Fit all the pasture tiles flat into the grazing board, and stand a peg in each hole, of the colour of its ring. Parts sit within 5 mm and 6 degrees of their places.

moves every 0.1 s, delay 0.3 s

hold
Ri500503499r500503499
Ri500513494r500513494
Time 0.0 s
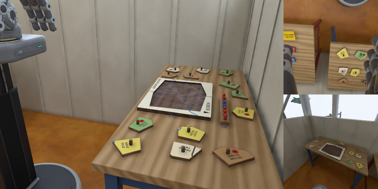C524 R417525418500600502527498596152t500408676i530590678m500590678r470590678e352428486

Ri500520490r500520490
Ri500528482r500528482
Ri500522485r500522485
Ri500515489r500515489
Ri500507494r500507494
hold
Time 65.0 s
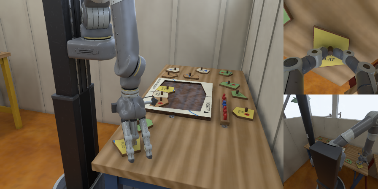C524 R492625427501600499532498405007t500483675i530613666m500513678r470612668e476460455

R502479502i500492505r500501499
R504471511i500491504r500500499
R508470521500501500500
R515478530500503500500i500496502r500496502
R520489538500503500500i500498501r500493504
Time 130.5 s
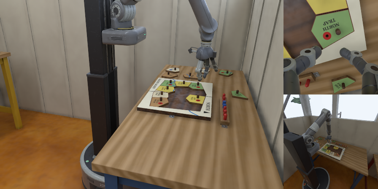C524 R593611574501600503562497579037t500469676i530624657m500530678r470625657e533459569

R542500483500489499500t500497500m500503500
R543500483499489499500
R543502484499490500500t500498500
R543506483500491500500
R538508483500492499500
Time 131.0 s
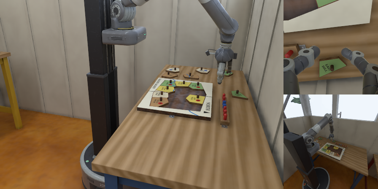C524 R616611564500600503542497591045t500465676i530624657m500533678r470625657e541473564

R528507487499495499500
R517505493499497499500
R508502498
hold
hold
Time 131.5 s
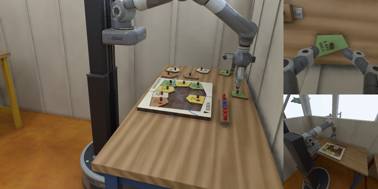C524 R636614556499600503528498596047t500464676i530624657m500534678r470625657e551492564

hold
R500504500
R500509501t500501500m500499500
R500511501t500504499i500499501m500494499r500499501
R501512501t500504500i500501500m500496500r500500499
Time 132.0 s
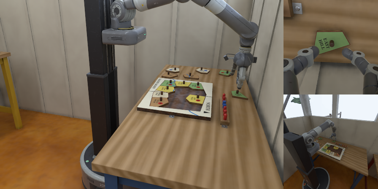C524 R637615556500600502528498596047t500464676i530624657m500534678r470625657e552494565

R501511502t500501500m500498500r500500499
R501510501t500505499i500498502m500494499r500498501
R501507500t500503500i500499500m500496500r500501499
R500507500t500505500m500495500
R500506500t500504500i500502498m500496500
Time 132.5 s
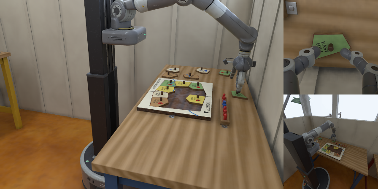C524 R637621557500600502528498596040t500466676i530625657m500530678r470624657e554498565

R499505501t500504500m500497500r500501500
Rt500501500i500504496m500497500
R500501500t500505499i500501499m500492498r500496503
Rt500501500i500503497m500498500r500499501
R500501500t500505499i500502498m500493498r500497502
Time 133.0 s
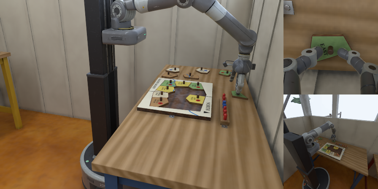C524 R637624557500600502528498596028t500472676i530621660m500524678r470626656e555501565

Rt500500501i500505496m500504501r500502498
hold
Rt500502501m500499502
Rt500505500m500497501
Rm500495500
Rt500505500m500494500
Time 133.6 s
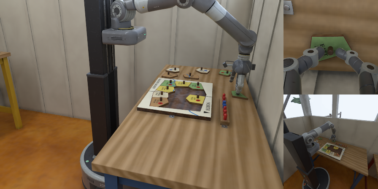C524 R637625557500600502528498596023t500475676i530621660m500521677r470623658e555501565

Rt500505500i500502498m500494500
Rt500505500m500494500
Rt500505500m500499500
Rt500503499i500502498m500493497r500499501
R500500500t500507497i500498501m500486494r500495504
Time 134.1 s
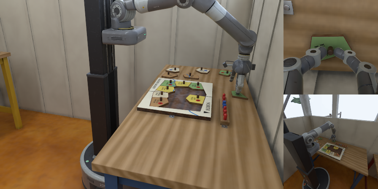C524 R637625557500600502528498596011t500480676i530623659m500515679r470624657e555501565

Rt500510495i500494505m500480491r500493506
Ri500492506m500482492r500492506
Rt500512495i500494505m500481492r500492506
Ri500496503r500492506
Ri500498501r500492505
Ri500498501r500492505
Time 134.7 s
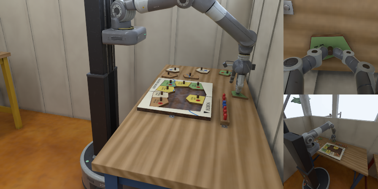C524 R637625557500600502528498596007t500482676i530614666m500513678r470618662e555501565

R500498500r500492505
R499488500i500496502r500492505
R498477499i500495503r500492504
R493467496500502500500i500494503r500492504
R486463493500505500500i500495503r500493503
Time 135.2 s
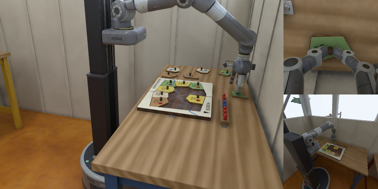C524 R637624557500600502528498596007t500483676i530608670m500513678r470606670e555501565

R476470488500511500500e479467490
R468481485501516501500i500496502e477470487
R466491484501517501500e479476489
R468497485500517500500
R468501486500517500500
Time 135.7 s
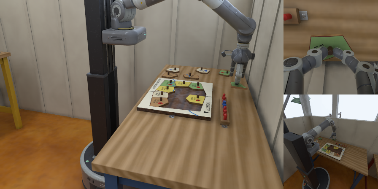C524 R631608554501600502537498593007t500483676i530601674m500513678r470596675e547485562

R470499485501517500500i500498500
R470500485501517501500
R471500486501517501500i500498501
R473499487501517500500
R473499486500517500500
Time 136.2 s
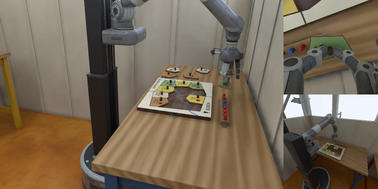C524 R614606545502600502565497576007t500483676i530597675m500513678r470595676e537474558

R473500486500517500500
R474500486500517501500
R475500487500516501500
R474501487501516500500
R474500487500517500500
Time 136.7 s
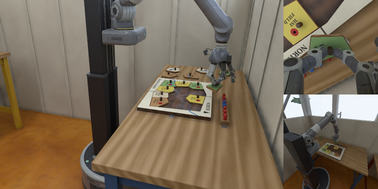C524 R599606537503600502587496550007t500483676i530596676m500513678r470595676e529467556

R474500488500517500500
R474500488500517500500
R472500487500517500500
R473500487500517500500
R473500487500517500500
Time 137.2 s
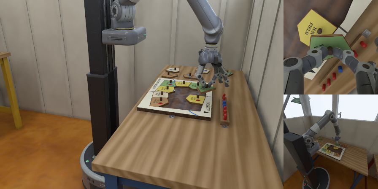C524 R585606529504600501598496519007t500483676i530595676m500513678r470595676e522462555

R472501487500517500500
R471500486500517500500
R469500486500517500500
R468500485500516500500
R466502484500517500500
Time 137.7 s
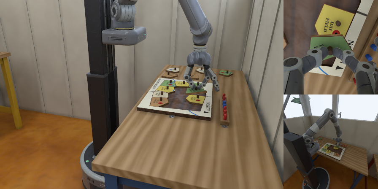C524 R570607521504600500599496485007t500483676i530595676m500513678r470595676e516458554

R465506484500517500500
R467516485500515500500
R470524486500513500500
R480523490500509500500
R491517495499504500500
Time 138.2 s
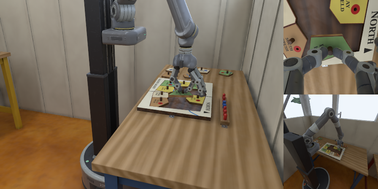C524 R552608512505600498589495454007t500483676i530595676m500513678r470595676e509455552

R497509498499502500500
hold
hold
hold
R501501500
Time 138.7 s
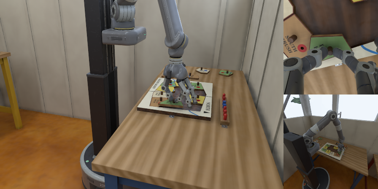C524 R542618507504600498581495441007t500483676i530595676m500513678r470595676e508461546

R501502500499501500500
R500503500499502500500
R500504500
R500504500
R500504500
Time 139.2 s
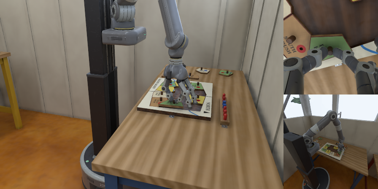C524 R543619507505600497580494440007t500483676i530595676m500513678r470595676e509461546

R500504500
R499503499
R499502499
R499502499
R499502500
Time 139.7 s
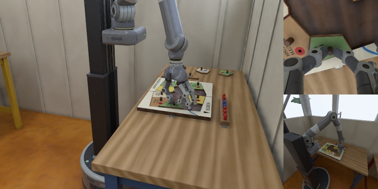C524 R543621507504600497580494440007t500483676i530595676m500513678r470595676e510463545

R499502500
hold
R500501500
R500501500
R500501500
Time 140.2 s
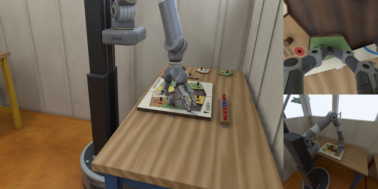C524 R542622506504600496580494440007t500483676i530595676m500513678r470595676e510464544

R500501500
R500502500
hold
R500500500
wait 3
R500500500
hold
hold
R499500500
hold
hold
R499500501
hold
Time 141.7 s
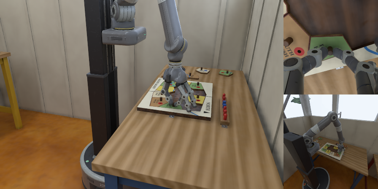C524 R542623506505600496580494440007t500483675i530595676m500513678r470595676e510464544

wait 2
Rt500506498m500490496
Rt500499500m500499500
Rt500498500m500501500
Rt500497500m500502500
Rt500496500m500503500
Rt500497500i500502499m500504500r500502499
Rt500499500
Ri500514492r500513493
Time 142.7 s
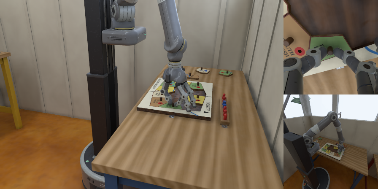C524 R542623506505600496580494440012t500480676i530595676m500515679r470595676e510464544

Rt500497500i500517490m500505499r500520489
R501499500i500520487m500504499
R500497500t500494500i500516489m500506500r500516489
R500496500i500512491r500511492
Rm500503500r500508493
